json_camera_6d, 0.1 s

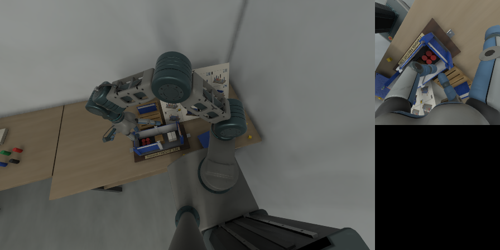R -258 36 708, 14 42 90, -28 -85 44, 10, tips 0 -15 158, 123 0 138, 0 15 158, -123 0 138. Base. Head -17 62. Camera 786, 0 -47 -88
{"arm": {"position": [-0.258, 0.036, 0.708], "rotation": [-0.951, 0.310, 0.002, -0.277, -0.852, 0.445], "gripper": 0.010, "thumb": [0.000, -0.015, 0.158], "index": [0.123, 0.000, 0.138], "middle": [0.000, 0.015, 0.158], "ring": [-0.123, 0.000, 0.138]}, "base": [0.000, 0.000, 0.000], "head": [-0.295, 1.081]}

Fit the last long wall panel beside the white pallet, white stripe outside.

{"arm": {"position": [-0.276, -0.016, 0.732], "rotation": [-0.961, 0.260, -0.095, -0.276, -0.859, 0.432], "gripper": 0.010, "thumb": [0.000, -0.015, 0.158], "index": [0.124, 0.000, 0.138], "middle": [0.000, 0.014, 0.158], "ring": [-0.124, 0.000, 0.138]}, "base": [0.000, 0.000, 0.000], "head": [-0.295, 1.081]}
